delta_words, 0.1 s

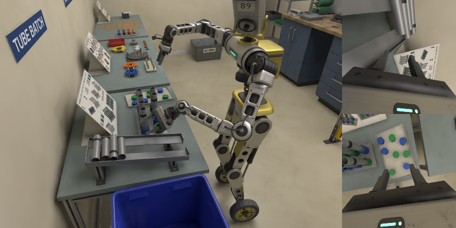R -103 598 1527, -41 91 -9, -20 0 98, 56. L -154 702 944, -90 42 -12, -44 -82 37, 53. Base. Camera 1665, -2 55 83, 100 4 0

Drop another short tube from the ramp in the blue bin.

R right 0 L left 31 near 55 tipaway 13 ccw 9 tipleft 1 B500500500
